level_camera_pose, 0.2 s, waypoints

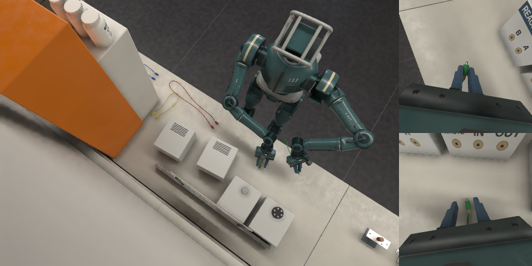R 294 1660 294, -13 82 -56, -97 0 23, 36. L 488 1596 249, 19 82 -53, -94 0 -35, 13. Base. Camera 1711, -5 96 29, 100 5 0
R573915323487582444403500523036 L622899312519582447406500465013 B500500500

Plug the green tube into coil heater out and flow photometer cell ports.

R573915324484582445404500528036 L622899312519582447406500465000
